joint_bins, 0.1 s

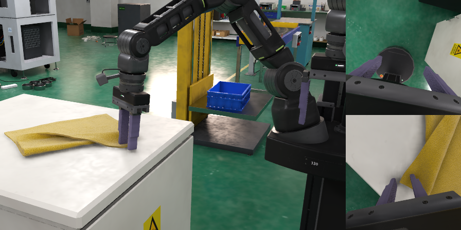R joints 55 13 21 94 -24 58 2, 429 -539 936, 8 -5 -100, -47 -88 0, 36. L joints -60 21 -20 97 -8 76 44, 388 -47 1061, 0 0 -100, 0 -100 0, 110. Torso joints 522. Camera 1269 -26 1347, -86 -39 -32, -42 91 2

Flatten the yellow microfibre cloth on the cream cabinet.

128 128 128 128 128 128 128 0 128 128 128 128 128 128 128 255 128
